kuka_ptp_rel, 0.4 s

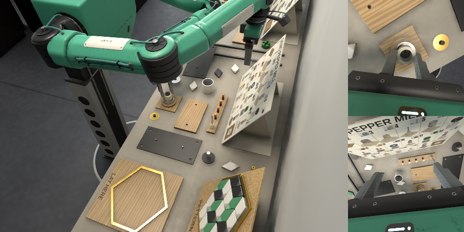R joints 97 7 -88 69 -84 95 -117, 657 44 330, 0 0 -100, 0 -100 0, 110. L joints 60 22 -101 133 39 -88 72, 319 -3 68, 21 -18 -96, -65 -76 0, 35. Torso joints 774. Base. Camera 764 -790 975, -31 57 -77, 92 37 -10

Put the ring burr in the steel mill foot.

R: PTP_REL {A1 -0.05, A2 0.02, A3 -0.02, A4 0.03, A5 -0.03, A6 -0.05, A7 0.01}
L: PTP_REL {A1 0.24, A2 -0.13, A3 -0.90, A4 -0.43, A5 -0.38, A6 0.74, A7 0.37}
L: GRIP(25.6)
